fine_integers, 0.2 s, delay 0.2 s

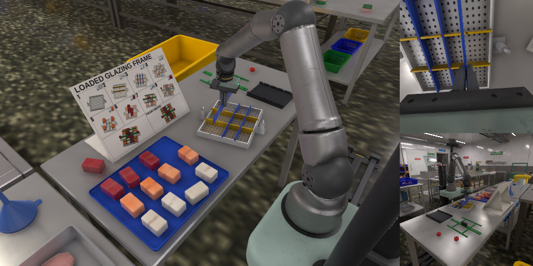R 529 -262 83, 1 -2 -100, 96 28 0, 3. Base. Camera -8 547 749, 48 -58 -65, -78 -63 -1
52927,-26218,8348,18773,24989,-194,303,0,0,0

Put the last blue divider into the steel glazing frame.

53105,-24108,6562,18676,25062,-215,3,0,1,0
